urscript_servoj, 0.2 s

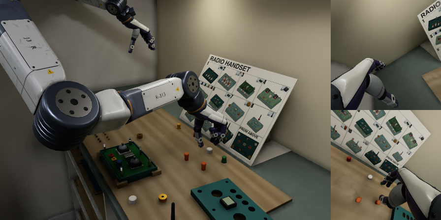R joints 11 48 -20 93 31 -56 32, 547 -408 91, -1 1 -100, 98 -18 -1, 31, tips 15 24 124, 24 69 125, 6 70 125, -10 40 66, -22 40 59. L joints 93 37 -107 90 -122 56 -113, 664 167 268, 0 0 -100, -100 1 0, 96, tips 15 12 123, 21 -106 124, 4 -106 125, -13 -106 122, -28 -104 102. Torso joints 892. Base. Camera 21 -934 509, 53 75 -39, 82 -58 0
servoj([0.1917, 0.8430, -0.3408, 1.6295, 0.5421, -0.9849, 0.5546]) # right
rq_move(174) # right
set_thumb([0.015, 0.024, 0.124]) # right
set_index([0.024, 0.069, 0.125]) # right
set_middle([0.006, 0.070, 0.125]) # right
set_ring([-0.010, 0.040, 0.066]) # right
set_little([-0.022, 0.040, 0.059]) # right
servoj([1.6313, 0.6451, -1.8661, 1.5668, -2.1328, 0.9703, -1.9774]) # left
rq_move(0) # left
set_thumb([0.015, 0.012, 0.123]) # left
set_index([0.021, -0.106, 0.124]) # left
set_middle([0.004, -0.106, 0.125]) # left
set_ring([-0.013, -0.106, 0.122]) # left
set_little([-0.028, -0.104, 0.102]) # left
set_torso([0.892])
set_base([0.000, 0.000, 0.0000])

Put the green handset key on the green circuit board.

servoj([0.3603, 0.8051, -0.4389, 1.3428, 0.7474, -0.8200, 0.2112]) # right
set_index([0.024, 0.070, 0.125]) # right
set_little([-0.021, 0.039, 0.058]) # right
servoj([1.6328, 0.6483, -1.8655, 1.5707, -2.1323, 0.9705, -1.9772]) # left
set_base([0.000, 0.000, 0.0004])
